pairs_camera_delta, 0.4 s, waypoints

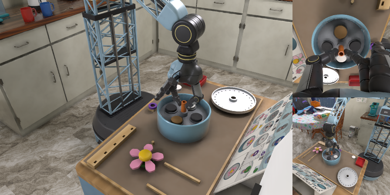R 141 18 900, 4 82 57, -77 -34 53, 13, tips 0 -19 175, 30 103 173, 0 17 178, -30 95 176. Camera 666, -4 -82 -58

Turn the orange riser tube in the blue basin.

position x=-1 y=+0 z=+0 rotation rx=-0.1 ry=-0.1 rz=-0.2 grip=-1 thumb thumb_x=+0 thumb_y=-1 thumb_z=+0 index index_x=+0 index_y=+1 index_z=+0 middle middle_x=+0 middle_y=+1 middle_z=+0 ring ring_x=+0 ring_y=+1 ring_z=+0
